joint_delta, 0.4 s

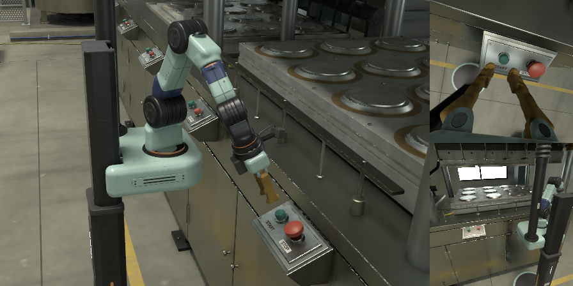R joints 69 17 120 38 40 -99, 245 -239 956, 43 -1 -90, 0 -100 1, 26. Torso joints 725. Camera -204 -1202 1537, 29 87 -40, 95 -30 3

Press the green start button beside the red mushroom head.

R592340522419658529565
